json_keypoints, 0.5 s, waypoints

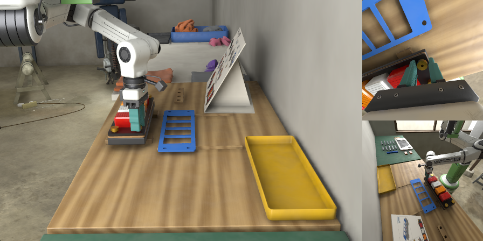R 553 217 76, 0 0 -100, -2 -100 0, 32. Base. Camera 937 -939 533, -20 92 -35, 98 20 -3
{"arm": {"points": [552.4, 217.0, 196.3, 553.2, 242.6, 76.3, 551.9, 190.9, 76.4]}, "base": [0.0, 0.0, 0.000]}

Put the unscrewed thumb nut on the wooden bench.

{"arm": {"points": [552.2, 217.7, 195.9, 551.8, 226.9, 75.8, 553.4, 207.0, 76.0]}, "base": [0.1, -0.1, 0.000]}
